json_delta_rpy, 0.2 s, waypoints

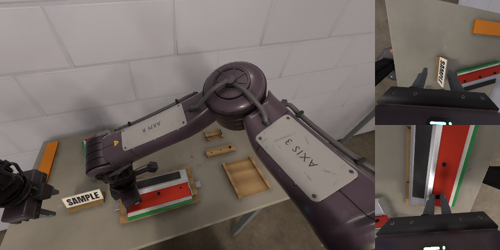R 366 147 52, 0 0 -100, -91 -41 0, 14. L 351 367 124, 15 3 -99, 97 17 16, 50. Base. Camera 135 -5 627, 69 -8 -72, -11 -99 0

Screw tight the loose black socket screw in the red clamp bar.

{"right": {"position": {"x": -0.1, "y": 0.3, "z": -0.7}, "rotation": {"roll": -0.1, "pitch": 0.1, "yaw": 0.1}, "grip": 0.00}, "left": {"position": {"x": -0.1, "y": 0.1, "z": 0.1}}}
